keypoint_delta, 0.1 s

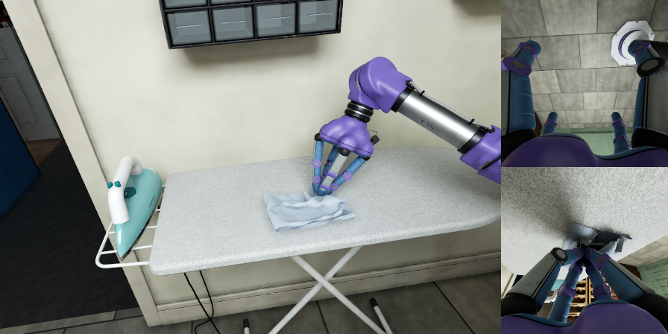R 149 433 591, -41 89 -22, -18 -31 -93, 2, tips 0 -13 181, 10 0 183, -1 9 183, -9 -2 183. L -191 277 -96, 0 100 0, 65 0 76, 195, tips 0 110 179, 110 0 179, 0 -110 179, -110 0 179. Camera 1357, -4 52 85, 100 7 0

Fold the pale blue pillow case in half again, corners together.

R500500500507513540492487460t500479498i528500497m501527499r470502498 L500500500
